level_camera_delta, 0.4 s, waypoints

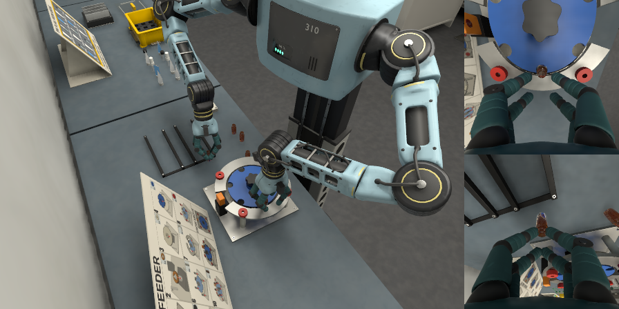R -97 828 718, 6 94 -34, 99 0 17, 8, tips 18 -12 131, 19 13 131, -19 6 130, -19 -6 130. L 91 788 504, -1 100 -1, 89 1 46, 28, tips 19 22 131, 19 -22 132, -19 -22 131, -19 22 131. Base. Camera 1753, -1 76 65, 100 2 0

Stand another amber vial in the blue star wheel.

R517421453500500500492t500505498i500491497m500494497r500506497 L523447470501500499501t500500500i500499500m500500500r500499500
